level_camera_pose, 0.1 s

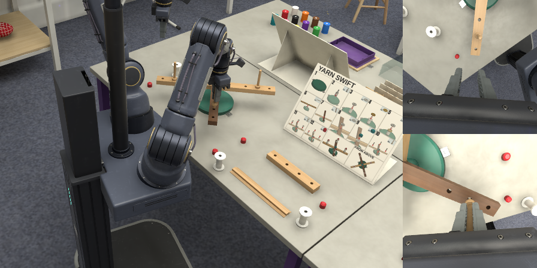R 132 1097 1466, 0 100 0, 43 -1 -90, 9. L -86 948 1678, 0 100 0, -6 0 -100, 28. Base. Camera 1260, 5 66 75, 100 -7 0
R533774617500600500543499410009 L478737669500600500494500400028 B500500500

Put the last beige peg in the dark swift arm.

R533775617500600500543500410000
